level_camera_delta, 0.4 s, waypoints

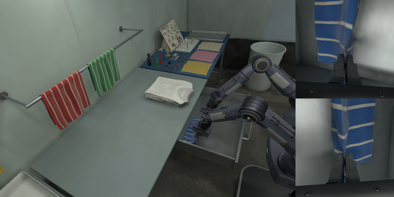R 314 987 960, -26 96 9, -84 -27 46, 4. L 226 987 802, -21 96 17, 84 27 -46, 3. Base. Camera 1772, -7 61 79, 99 11 0

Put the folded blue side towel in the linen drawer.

R524522487500500504502 L524521488503501503497 B500500500
